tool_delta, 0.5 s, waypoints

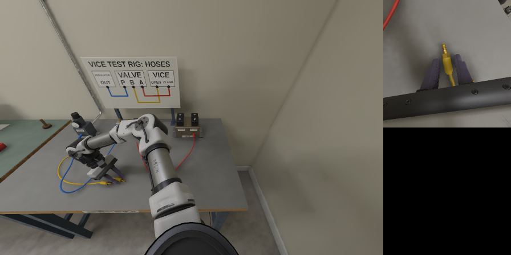R -365 606 322, 47 87 -15, -29 0 -96, 28. Base. Head 0 40. Camera 623, 0 64 76, 100 0 0

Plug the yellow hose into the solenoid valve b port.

R500501501500500500472 B500500500
